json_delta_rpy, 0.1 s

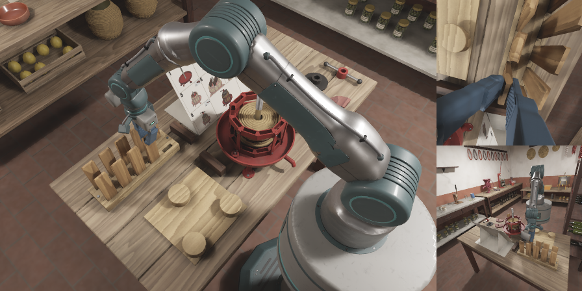R 659 97 164, 0 0 -100, 100 -6 0, 11. Base. Camera 98 430 1029, 35 -43 -83, -79 -62 -1

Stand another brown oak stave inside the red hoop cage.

{"arm": {"position": {"x": 0.2, "y": -0.1, "z": 9.5}, "grip": 0.00}}
